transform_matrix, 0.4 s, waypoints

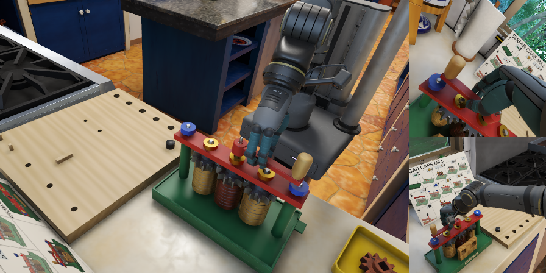R 511 140 180, 3 12 -99, 100 9 4, 11, tips 13 26 104, 17 50 105, 3 50 105. Base. Camera 846 267 471, -63 -48 -61, -67 74 11
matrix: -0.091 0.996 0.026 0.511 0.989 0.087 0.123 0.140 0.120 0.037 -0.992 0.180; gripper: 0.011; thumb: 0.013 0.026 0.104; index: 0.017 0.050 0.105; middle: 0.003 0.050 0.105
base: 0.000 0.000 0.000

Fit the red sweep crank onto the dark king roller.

matrix: -0.090 0.996 0.026 0.511 0.988 0.087 0.124 0.140 0.121 0.037 -0.992 0.180; gripper: 0.017; thumb: 0.013 0.022 0.104; index: 0.016 0.053 0.106; middle: 0.003 0.053 0.105
